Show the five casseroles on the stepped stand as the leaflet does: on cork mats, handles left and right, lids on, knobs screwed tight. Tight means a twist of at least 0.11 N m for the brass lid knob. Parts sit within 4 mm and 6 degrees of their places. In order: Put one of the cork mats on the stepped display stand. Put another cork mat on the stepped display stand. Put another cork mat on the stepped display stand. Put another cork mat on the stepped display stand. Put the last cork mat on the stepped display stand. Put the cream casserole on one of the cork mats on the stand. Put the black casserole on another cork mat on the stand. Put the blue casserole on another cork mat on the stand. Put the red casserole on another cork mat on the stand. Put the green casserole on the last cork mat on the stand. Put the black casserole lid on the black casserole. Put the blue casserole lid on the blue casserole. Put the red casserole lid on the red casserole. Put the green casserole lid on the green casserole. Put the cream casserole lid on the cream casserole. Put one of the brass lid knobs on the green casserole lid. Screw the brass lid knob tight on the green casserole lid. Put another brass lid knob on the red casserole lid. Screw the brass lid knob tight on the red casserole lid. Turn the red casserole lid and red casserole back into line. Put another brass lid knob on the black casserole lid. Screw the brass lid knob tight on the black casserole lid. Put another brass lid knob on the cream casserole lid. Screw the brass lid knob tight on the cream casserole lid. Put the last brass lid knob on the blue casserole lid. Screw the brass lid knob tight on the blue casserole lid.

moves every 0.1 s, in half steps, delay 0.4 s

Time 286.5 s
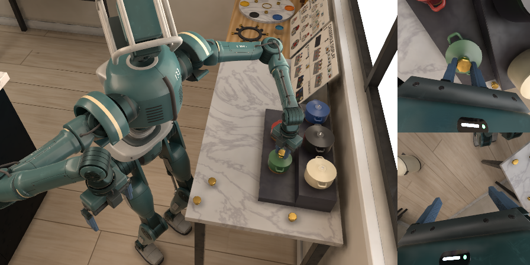C548 R445714364500600501562499579110e378692367 L584779467499600500561500420031e570705538

L502506498500600500500
L502506498500602500500e500496498
Re500500500 L502506500500602500500e500494498
L502506500500594500500e500496498
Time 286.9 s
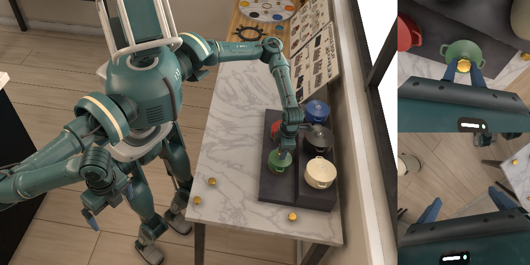C548 R445714365500600501562499579110e378692367 L584779467499600500489500401031e570705538

Re503506496 L500506500500560498500
hold
hold
L502506500500500500500
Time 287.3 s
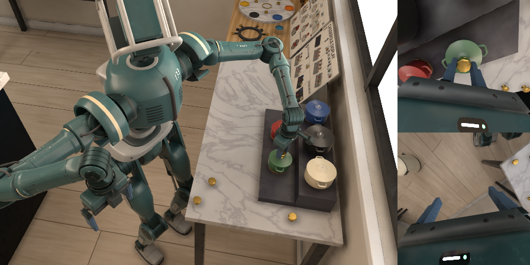C548 R445714365500600501562500579110e378691367 L585779467500600501424500435031e570704537

hold
hold
L500500500
L502496500
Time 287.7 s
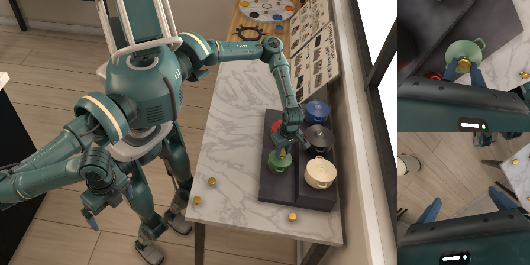C548 R445714364500600501562499579110e378692367 L585779467500600501409501458031e570704537

L500492500
L500490500
hold
hold
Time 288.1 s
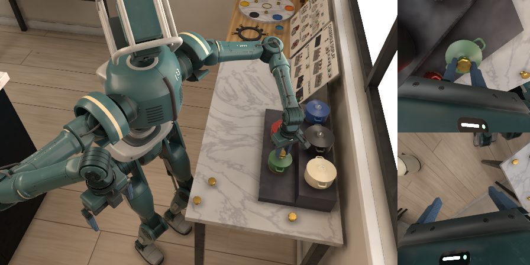C548 R445714364500600501562499579110e378692367 L585779467500600501409500458031e570704538

hold
L500500500
L500502500
L500504500
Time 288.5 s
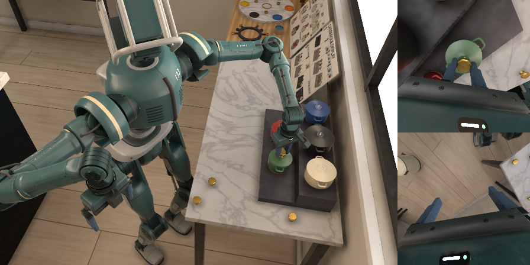C548 R445714364500600501562499579110e378692367 L585778467500600501409501458031e570704538

L498502500
L498500500
hold
hold
L500500500500500500514
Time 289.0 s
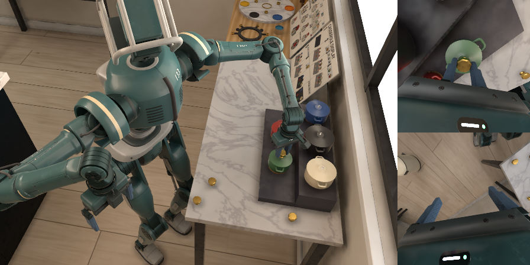C548 R445714364500600501562499579110e378692367 L585779467500600501409500458031e570704538

L500500500500500500513
hold
hold
hold
hold
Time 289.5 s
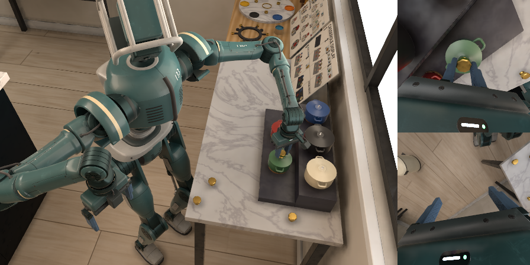C548 R445714364500600501562499579110e378692367 L585779467500600501409500458036e570704538

L500500500500476500500
L500500500500434500500
L500500500500406500500e500498500
L500500500500398500500e500498498
Re502504498 L500500498500396500500e500502498
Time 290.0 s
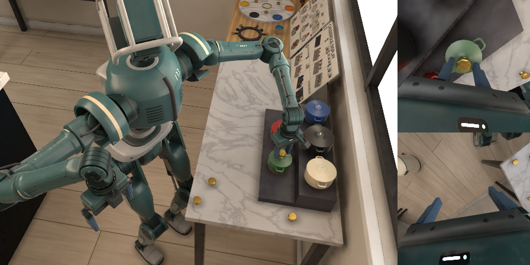C548 R445714364500600501562499579110e378692367 L585779467500600501410500456044e570704538

L500500500500396500500e500504500
L500500500500396500500e500502500
L500500500500398500500
L500502502500398500500
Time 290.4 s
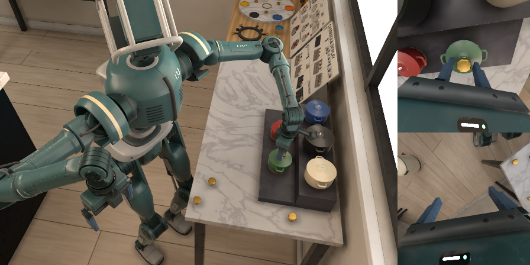C548 R445714364500600501562500579110e378691367 L585779467500600500459500409044e570704538

L500500502500398500500
L500500500500396500500
L500500500500396500500e500498498
L500502500500398500500e500498498
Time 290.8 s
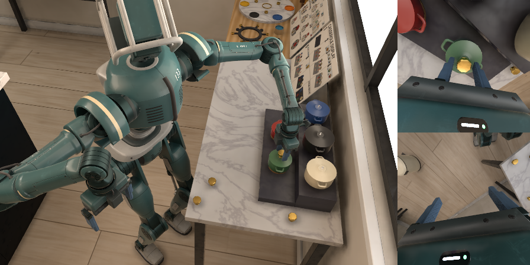C548 R445714364500600501562499579110e378692367 L584779467499600500535500406044e570705538

L500500498500398500500e500502498
L498500500500396500500e500504500
L498500500500396500500e500504502
Re500502500 L500500500500398500500e500504502
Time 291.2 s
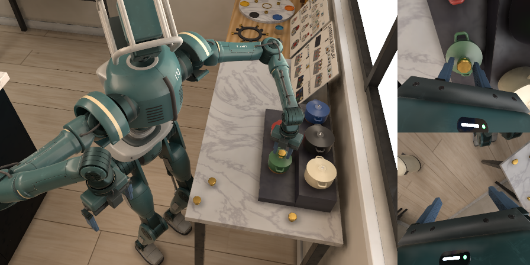C548 R445714364500600501562499579110e378692367 L584779467500600500591500459044e570706538

L500500500500398502500e500502500
L500500500500398502500
L502500500500396500500
L500500500500396500500
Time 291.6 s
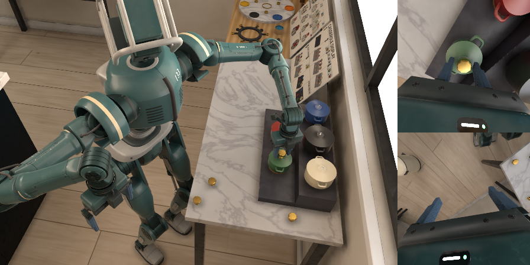C548 R445714364500600501562499579110e378693366 L584779466500600499593500536044e570707538

L500500500500396500500
L500500500500394500500e500500500
L500498500500396500500e500496500
L500498500500398500500e500500502
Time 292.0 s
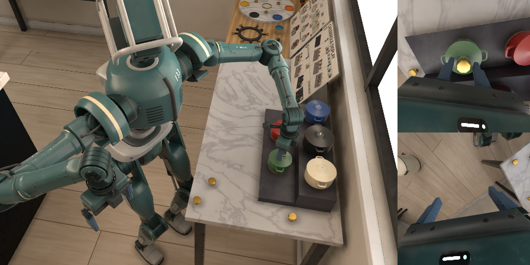C548 R445714364500600501562499579110e378693366 L585779466500600499542500591044e569708538

L500500500500396500500e500504502
Re500500500 L500500500500396500500e500504502
L500500500500398500500
L500500502500420500500
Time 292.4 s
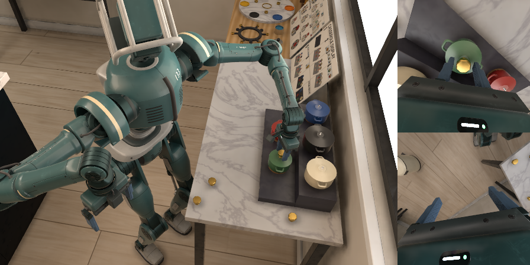C548 R445714364500600501562499579110e378692367 L585779466500600500465500594044e569708538

L500500500500460500500
hold
hold
hold
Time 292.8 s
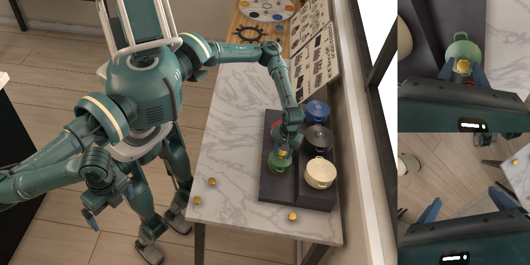C548 R445714364500600501562499579110e378692367 L585779467500600500410500543044e569709539

L500500500500502500460
L500500500500500500460
L500500500500500500460
L500500500500500500466
hold
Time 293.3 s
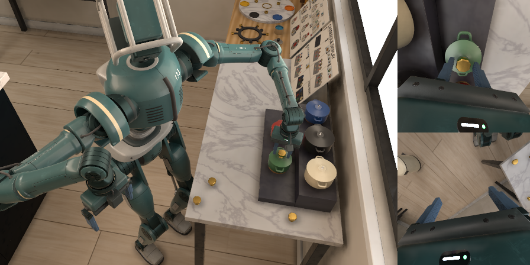C548 R445714364500600501562499579110e378692367 L585779467500600500406500534044e569709539

hold
hold
hold
L500502500500544500500
